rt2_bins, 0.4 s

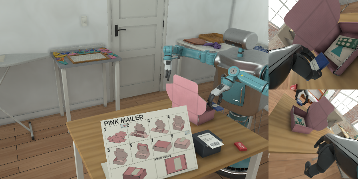R 499 -328 140, 0 0 -100, 70 71 0, 38, tips 16 10 114, 15 82 114, 6 44 74. L 527 121 123, 0 0 -100, -99 14 0, 46, tips 16 -18 124, 21 -78 125, 4 -79 125. Base. Camera 1690 902 801, -53 -74 -41, -82 58 1

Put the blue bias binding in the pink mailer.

0 128 128 128 128 128 128 155 128 128 128 128 128 128 128 128 128 140 52 129 127 128 144 173 128 128 128 128 128 128 128 128 128 128 128 128
